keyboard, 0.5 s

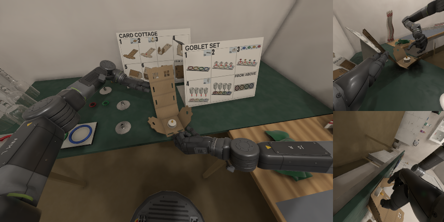R 60 433 241, -34 34 88, -89 17 -42, 34, tips 14 12 125, 16 80 125, 6 43 75, -10 40 67, -21 39 60. L -119 418 427, 37 84 -39, -92 37 -8, 30, tips 56 -103 75, 27 -143 97, 4 -153 102, -18 -144 98, -40 -122 87. Base. Head 3 40. Camera 473, -1 77 64, 100 1 0

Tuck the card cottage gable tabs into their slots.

R> z15 thumb -2 -12 -1 index 2 5 0 middle -1 0 2 ring -2 0 3 L> x1
